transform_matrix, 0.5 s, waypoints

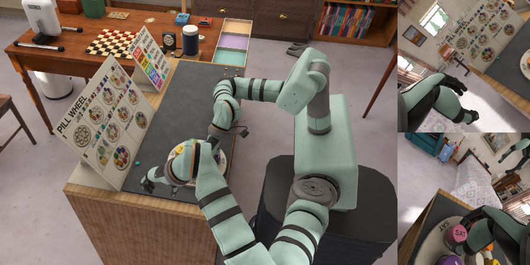R 425 74 56, 0 0 -100, 44 90 0, 40, tips 13 13 104, 18 65 105, 3 65 105. L 510 300 209, 0 0 -100, -100 7 0, 45, tips 13 -11 105, 18 -69 106, 3 -68 105. Camera 325 713 881, 15 -68 -72, -98 -22 1
right matrix: -0.898 0.440 0.003 0.425 0.440 0.898 0.004 0.074 -0.001 0.005 -1.000 0.056; gripper: 0.040; thumb: 0.013 0.013 0.104; index: 0.018 0.065 0.105; middle: 0.003 0.065 0.105
left matrix: -0.071 -0.997 -0.004 0.510 -0.997 0.071 -0.005 0.300 0.005 0.004 -1.000 0.209; gripper: 0.045; thumb: 0.013 -0.011 0.105; index: 0.018 -0.069 0.106; middle: 0.003 -0.068 0.105

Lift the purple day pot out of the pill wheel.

right matrix: -0.870 0.492 0.001 0.436 0.492 0.870 0.001 0.046 0.000 0.001 -1.000 0.085; gripper: 0.081; thumb: 0.013 -0.013 0.103; index: 0.018 0.086 0.105; middle: 0.003 0.089 0.105
left matrix: -0.071 -0.997 -0.005 0.510 -0.997 0.071 -0.003 0.300 0.004 0.004 -1.000 0.209; gripper: 0.046; thumb: 0.013 -0.010 0.105; middle: 0.003 -0.069 0.106
